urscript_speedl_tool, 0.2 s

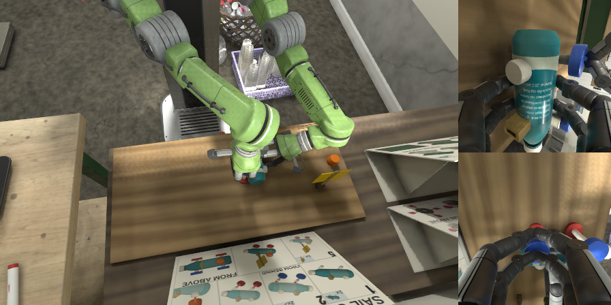R 64 618 228, 0 100 1, -15 -1 99, 0, tips 18 -5 146, 18 4 146, -18 5 146, -18 -5 146. L 113 679 284, -82 55 -13, -55 -83 -8, 46, tips 19 31 146, 18 -31 146, -18 -31 146, -18 31 146. Base. Camera 740, 4 91 41, 100 -5 0

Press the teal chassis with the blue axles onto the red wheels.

speedl(in_tool([-0.002, 0.005, -0.052, 0.00, 0.00, 0.00]), a=5) # right
rq_move(255) # right
set_thumb([0.000, 0.000, 0.000]) # right
set_index([0.000, 0.000, 0.000]) # right
set_middle([0.000, 0.000, 0.000]) # right
set_ring([0.000, 0.000, 0.000]) # right
speedl(in_tool([0.002, -0.002, 0.000, 0.00, 0.00, 0.00]), a=5) # left
rq_move(192) # left
set_thumb([0.000, 0.000, 0.000]) # left
set_index([0.000, 0.000, 0.000]) # left
set_middle([0.000, 0.000, 0.000]) # left
set_ring([0.000, 0.000, 0.000]) # left
set_base([0.000, 0.000, 0.00])
